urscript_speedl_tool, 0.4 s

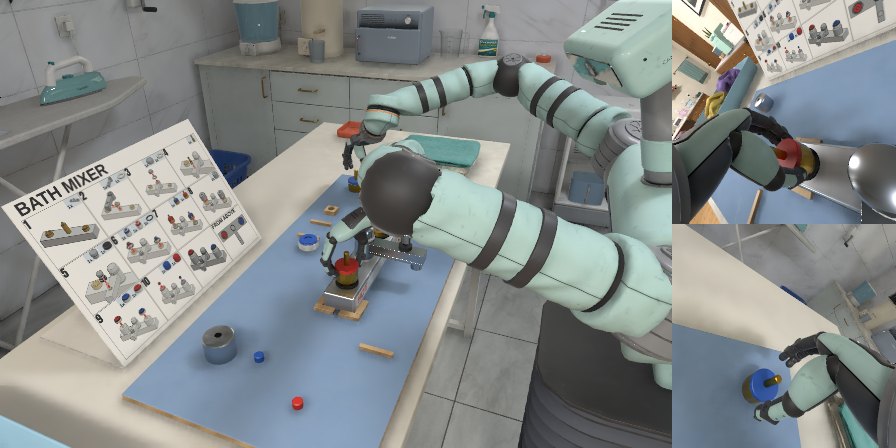R 38 519 1182, 0 100 0, -50 0 87, 61, tips 12 2 105, 20 76 106, 6 76 105. L 4 502 728, 0 100 0, 90 0 44, 34, tips 14 -16 104, 20 -62 105, 6 -64 105. Base. Camera 587, -1 50 87, 100 3 0

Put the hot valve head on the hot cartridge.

speedl(in_tool([0.000, 0.000, 0.000, 0.00, 0.00, 0.00]), a=5) # right
rq_move(61) # right
set_thumb([0.000, 0.000, 0.000]) # right
set_index([0.000, 0.000, 0.000]) # right
set_middle([0.000, 0.000, 0.000]) # right
speedl(in_tool([-0.001, -0.001, 0.008, 0.00, 0.00, 0.00]), a=5) # left
rq_move(194) # left
set_thumb([0.000, 0.000, 0.000]) # left
set_index([0.000, 0.000, 0.000]) # left
set_middle([0.000, 0.000, 0.000]) # left
set_base([0.000, 0.000, 0.000])
